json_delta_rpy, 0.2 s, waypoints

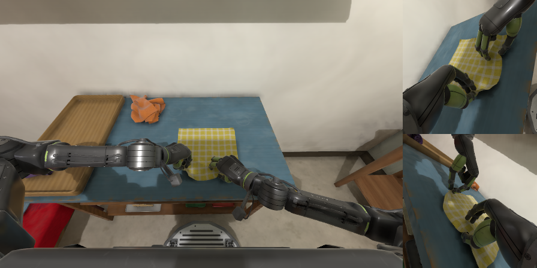R 342 -60 784, 32 28 -91, 67 61 42, 29, tips 15 25 124, 24 69 125, 6 69 125, -10 40 66, -21 39 59. L 356 71 804, 0 0 -100, -75 66 0, 0, tips 16 -42 123, 24 -55 125, 6 -55 124, -10 -43 56, -22 -42 51. Base. Head 0 51. Camera 96 0 1329, 62 0 -78, 0 -100 0

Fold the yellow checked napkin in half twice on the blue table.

{"right": {"position": {"x": -4.4, "y": -0.6, "z": -1.0}, "rotation": {"roll": -1.5, "pitch": 1.5, "yaw": -0.8}, "grip": 0.39, "thumb": {"thumb_x": -1.0, "thumb_y": -7.0, "thumb_z": 0.0}, "index": {"index_x": 0.0, "index_y": 2.0, "index_z": 0.0}, "middle": {"middle_x": 0.0, "middle_y": 2.5, "middle_z": 0.0}, "ring": {"ring_x": -0.1, "ring_y": 0.8, "ring_z": -0.1}, "little": {"little_x": 0.2, "little_y": 0.0, "little_z": 0.1}}, "left": {"position": {"x": 0.1, "y": 0.1, "z": 0.2}, "thumb": {"thumb_x": 0.0, "thumb_y": -8.6, "thumb_z": -3.1}, "index": {"index_x": -0.6, "index_y": 4.3, "index_z": -1.2}, "middle": {"middle_x": -0.4, "middle_y": 3.0, "middle_z": -1.2}, "ring": {"ring_x": -0.3, "ring_y": -0.1, "ring_z": -0.2}, "little": {"little_x": 0.8, "little_y": 0.8, "little_z": 0.7}}, "base": {"forward": 0.1, "left": 0.0, "turn_left": 0.0}, "head": {"pan": 0.0, "tilt": -0.1}}
